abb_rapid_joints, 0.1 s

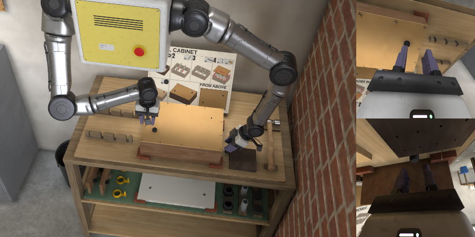R joints -3 68 -86 80 -3 19 3, 39 -445 70, 0 52 -85, -100 1 0, 34. L joints -25 4 -75 113 -24 -101 69, -10 -77 228, 0 0 -100, 0 100 0, 36. Torso joints 612. Base. Camera -1106 -268 1416, 69 4 -73, 11 -99 5
T_ROB_R: MoveAbsJ [-2.8,68.3,-86.4,80.2,-3.2,19.4,2.7], vmax, fine, tool0;
T_ROB_R: g_MoveTo 33.7;
T_ROB_L: MoveAbsJ [-25.4,4.2,-75.2,113.0,-23.6,-101.0,69.0], vmax, fine, tool0;
T_ROB_L: g_MoveTo 36.3;
Set_torso [611.9];
Set_base [0.0,0.0,0.0];

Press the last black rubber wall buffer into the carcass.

T_ROB_R: MoveAbsJ [-2.7,67.4,-86.4,79.3,-3.3,19.9,2.8], vmax, fine, tool0;
Set_base [0.0,0.1,0.0];
